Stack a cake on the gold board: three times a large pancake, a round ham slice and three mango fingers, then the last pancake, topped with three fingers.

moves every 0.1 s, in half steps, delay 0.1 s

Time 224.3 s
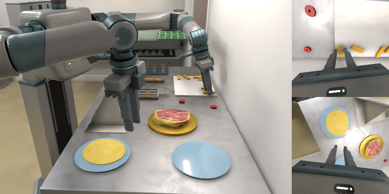C523 R490589407506599513546486587028e403533379 L575615526526597503490500599031e545540608

L499498503500500500496
hold
L498498501500500500496
hold
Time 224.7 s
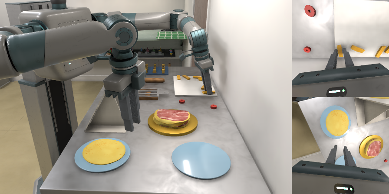C523 R490589407506599513546486587028e403533379 L575615526526597503490500599024e545540608

L498498501500500500496
hold
L498498501500500500496
hold
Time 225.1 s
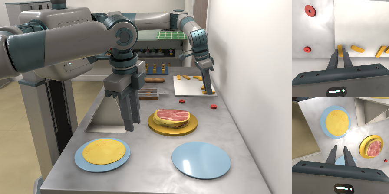C523 R490589407506599513546486587028e403533379 L575615526526597503490500599018e545540608

L499498503500500500496
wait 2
L496482500
L491462499
L484434498
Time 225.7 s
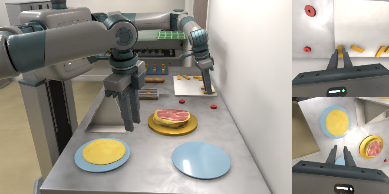C523 R490589407506599513546486587028e403533379 L575615526526597503490500599018e545539608

L476416495
L460408478
L443412457500502500500e502450458
L426436433
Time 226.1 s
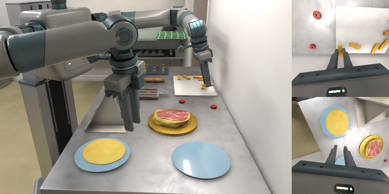C523 R490589407506599513546486587028e403533379 L572604525526597503490500599018e544534608

L417462416
R498498501 L411482403500504500500
L409492397
L411492396
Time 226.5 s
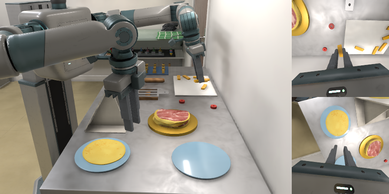C523 R490589406506599513546486587028e403533379 L560596513526597503491500600018e545529596

L411494396498504501500
L411494396
L412494398498504501500
L414494404
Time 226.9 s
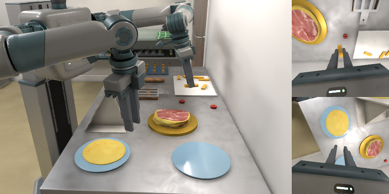C523 R490589406506599513546486587028e403533379 L546595496526597502493500600018e544528578

L421494410500504500500e474490392
L428496417
L433498424
L442508435498502501500
